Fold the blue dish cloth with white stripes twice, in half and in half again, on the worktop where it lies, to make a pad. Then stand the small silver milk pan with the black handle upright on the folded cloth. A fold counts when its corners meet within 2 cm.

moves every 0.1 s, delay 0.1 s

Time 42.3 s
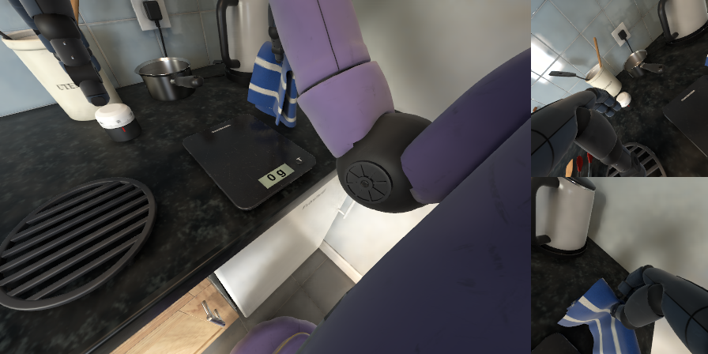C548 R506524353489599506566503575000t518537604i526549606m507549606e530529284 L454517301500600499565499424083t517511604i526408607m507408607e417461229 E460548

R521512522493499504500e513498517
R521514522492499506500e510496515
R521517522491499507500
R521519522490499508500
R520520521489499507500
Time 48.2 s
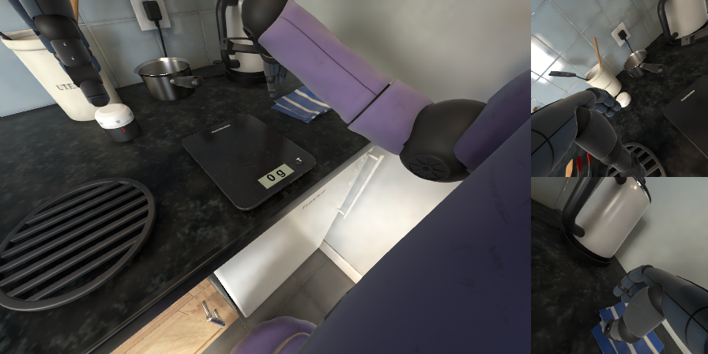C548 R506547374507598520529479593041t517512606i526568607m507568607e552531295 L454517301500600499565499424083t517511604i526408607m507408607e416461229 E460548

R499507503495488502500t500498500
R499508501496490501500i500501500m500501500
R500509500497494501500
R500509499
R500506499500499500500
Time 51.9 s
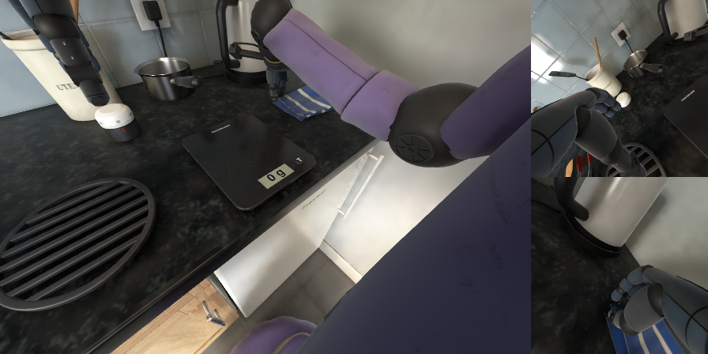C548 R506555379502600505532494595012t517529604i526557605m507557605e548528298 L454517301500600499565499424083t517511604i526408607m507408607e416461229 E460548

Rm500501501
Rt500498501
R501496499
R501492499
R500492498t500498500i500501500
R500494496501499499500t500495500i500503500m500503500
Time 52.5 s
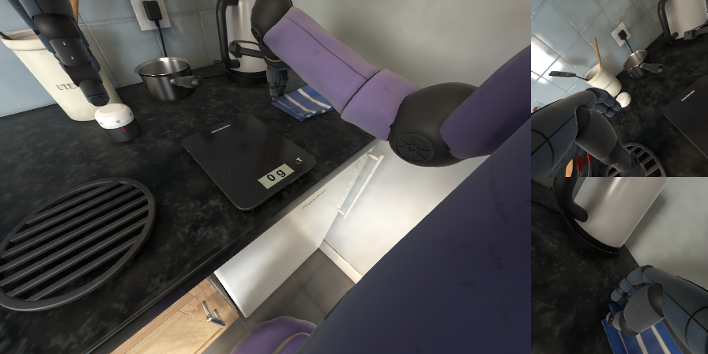C548 R506554379502600505532494595017t517525605i526557606m507557606e548528298 L454517301500600499565499424083t517511604i526408607m507408607e416461229 E460548

R500497496502499499500t500492500i500506500m500506500
R501500498t500493500i500506500m500506500
R501502499
R500502499
hold
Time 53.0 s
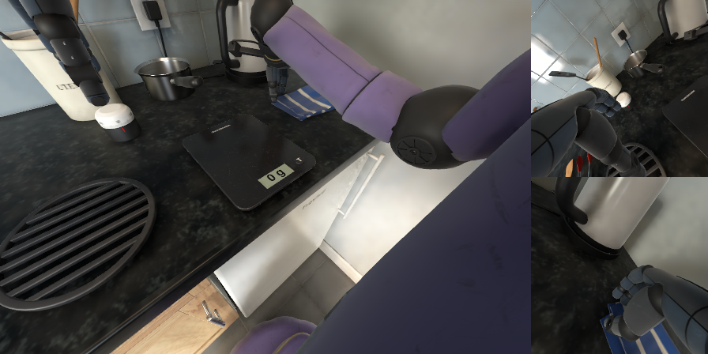C548 R506554379502600507531492595030t517517605i526564606m507564606e549529298 L454517301500600499565499424083t517511604i526408607m507408607e416461229 E460548

hold
hold
R500499498
R501502498
R501504498
hold
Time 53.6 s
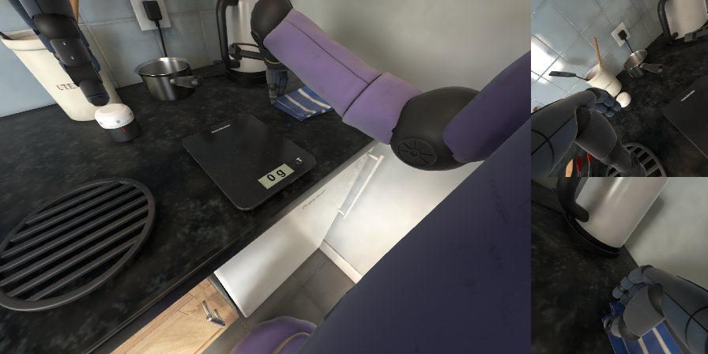C548 R507555379503600507531493595032t517517605i526564606m507564606e549529297 L454517301500600499565499424083t517511604i526408607m507408607e416461229 E460548

R500501498
hold
R500500499
Rt500499501
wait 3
R501501498499500500500t500499500
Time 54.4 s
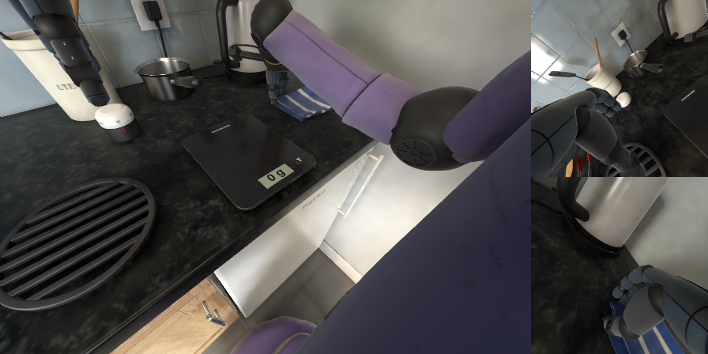C548 R506555379502600507531493595032t517517606i526564606m507564606e549529297 L454517301500600499565499424083t517511604i526408607m507408607e416461229 E460548

R501501499497500501500
R501501499495499502500t500501500
R501501500497498501500t501508499i500495499m500497500
R502501500499497500500t501516497i500490498m500495499
R502500500500496500500t502523493i500484495m500491498
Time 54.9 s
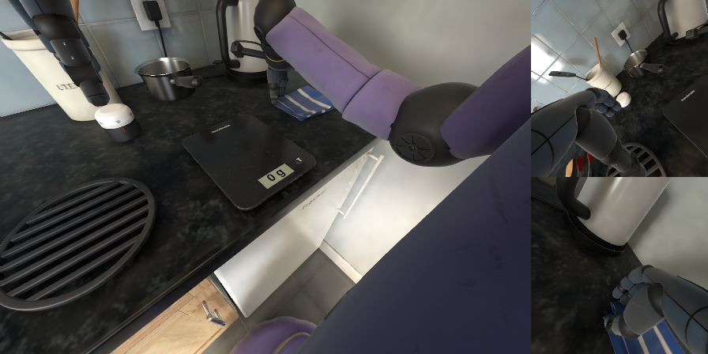C548 R507555379500600502530498596026t517521605i526562606m507562606e549528298 L454517301500600499565499424083t517511604i526408607m507408607e416461229 E460548

R502500501500495500500t502521493i500484495m500492498
R502500501500495500500t501515494i500487495m500494499
R502500500500495500500t500507498i500491497m500498500
Rt499501501i500495499m500500501
R501500499t499497502i500497500m500501502
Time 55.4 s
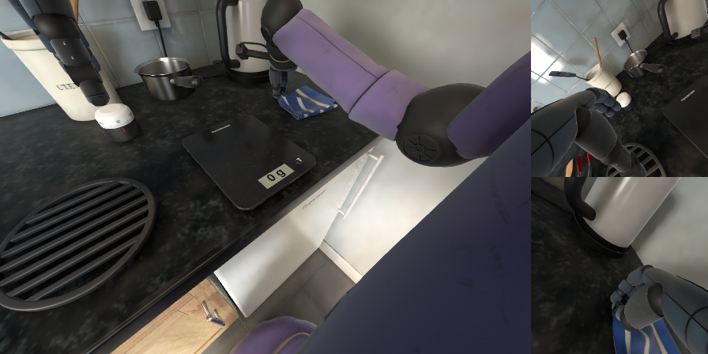C548 R507556380500600502521498598000t519540600i526551603m507551603e551528298 L454517301500600499565499424083t517511604i526408607m507408607e416461229 E460548

Rt499495503i500499501
Rt499494503m500502502
R501500499500500500500t499495502i500501501
Rt499496502
Rt499496501i500502501
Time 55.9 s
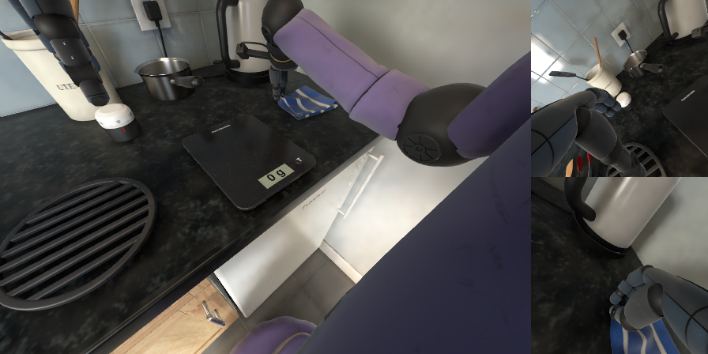C548 R507556380500600503521497598000t518534604i526550605m507550605e551528299 L454517301500600499565499424083t517511604i526408607m507408607e416461229 E460548

hold
Rt499497501i500502501
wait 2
R500501498501500499500i500502501m500502501
R500500499506500498500t500498500
R500499499511500497500m500502501
R501498502514500497500t500497501i500502501m500503501
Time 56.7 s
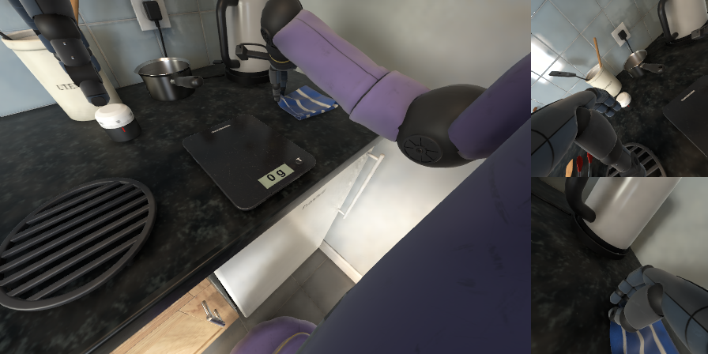C548 R507555380501600504521495598005t517531605i526552605m507552605e552529298 L454517301500600499565499424083t517511604i526408607m507408607e416461229 E460548

R501497504516500497500t500495501i500503501m500504501
R502496505516500497500t500488501i500509501m500509501
R501496503514500497500t500488500i500509500m500509500
R501496501509500498500t500489500
Rt500491500
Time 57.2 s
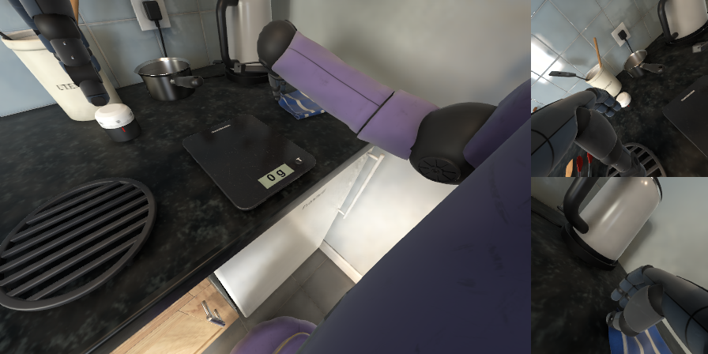C548 R508554383507595532520467592022t517522606i526560607m507560607e555532295 L454517301500600499565499424083t517511604i526408607m507408607e416461229 E460548

Rt500493500
Rt500494500
hold
hold
R499488494497501501500t501494500i500502500m500502500
R497479489494503502500t501492500i500504500m500504500
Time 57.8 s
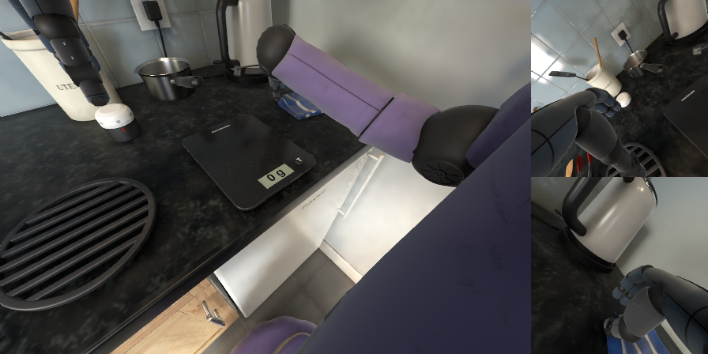C548 R508553384508593535519464591032t516516605i526563607m507563607e556532294 L454517301500600499565499424083t517511604i526408607m507408607e416461229 E460548

R496477486491504502500t500497501
R496482486490504502500t500501501
R497489491493503502500t500503500
Rt500503500
hold
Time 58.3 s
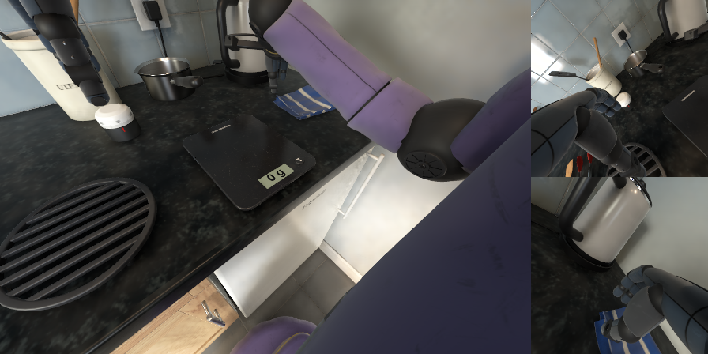C548 R506545378506598521526478594040t517511606i526567607m507567607e551531295 L454517301500600499565499424083t517511604i526408607m507408607e416461229 E460548

hold
R501502502499496500500
R500505505497491500500
R500508507496488500500
R500508507497487501500
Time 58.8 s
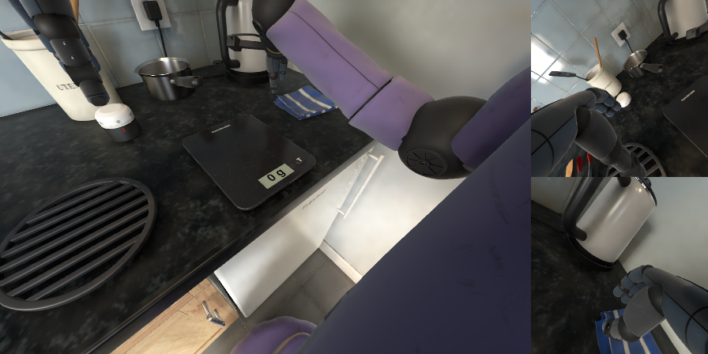C548 R506546378505598519522480595038t517513606i526567607m507567607e552530296 L454517301500600499565499424083t517511604i526408607m507408607e416461229 E460548

R500509506497489501500
R500509504498492501500
R500509502499495500500
R500509500
R500505499
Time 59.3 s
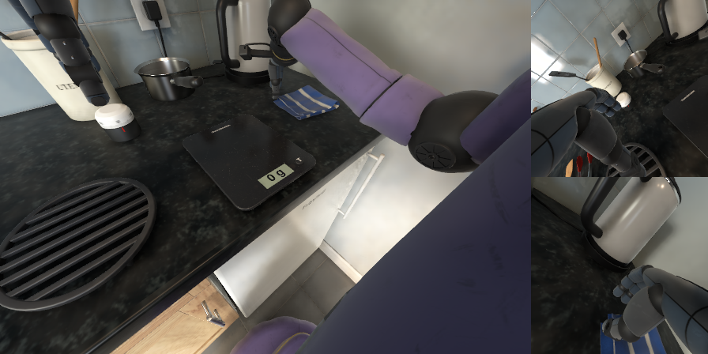C548 R506552382501599514503486599038t517513606i526567607m507567607e556530297 L454517301500600499565499424083t517511604i526408607m507408607e416461229 E460548

R500501498
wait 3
R500499498
R499500498
R499500500
R499500503
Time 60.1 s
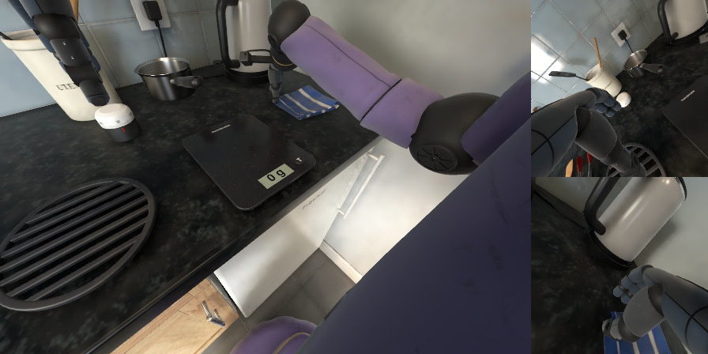C548 R506554382501599514503486599038t517513606i526567607m507567607e556530297 L454517301500600499565499424083t517511604i526408607m507408607e416461229 E460548

R499500506
R498499509
R498499510500500500500
R498499510
R499498509
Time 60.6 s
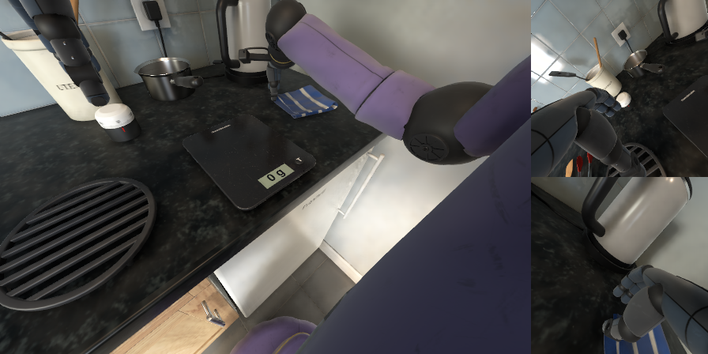C548 R505554385501599514503486599038t517513606i526567607m507567607e553528300 L454517301500600499565499424083t517511604i526408607m507408607e416461229 E460548

R500498508
R500498505
hold
hold
hold
R501489496500504500500t500501500
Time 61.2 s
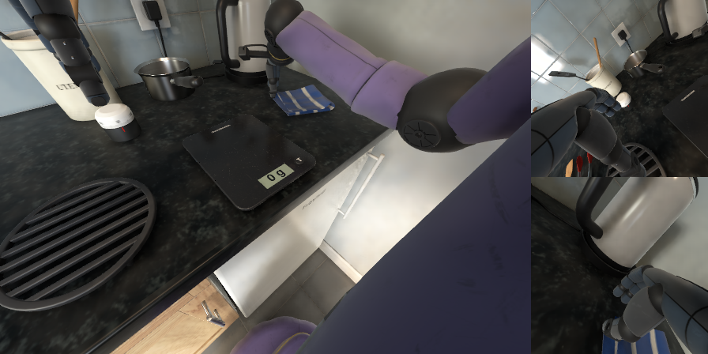C548 R504554390501599514503486599038t517513606i526567607m507567607e552526302 L454517301500600499565499424083t517511604i526408607m507408607e416461229 E460548

R502481492499509500500i500499500
R503481490499514501500m500499500
R504488490499517501500t500501500
R505492490499518500500
R505493489499518500500
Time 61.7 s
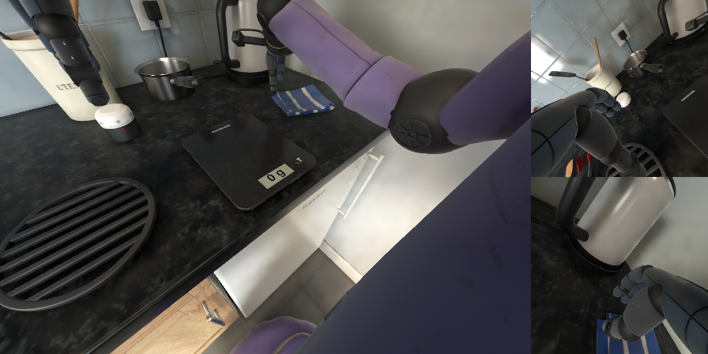C548 R506548386502599512521488597037t517514606i526567607m507567607e548526301 L454517301500600499565499424083t517511604i526408607m507408607e416461229 E460548

R505495490499518501500e492496502
R504497490499518502500t500501500i500499500e496494505
R505498491498517502500m500499500
R505499491498517503500
R505499491499518503500
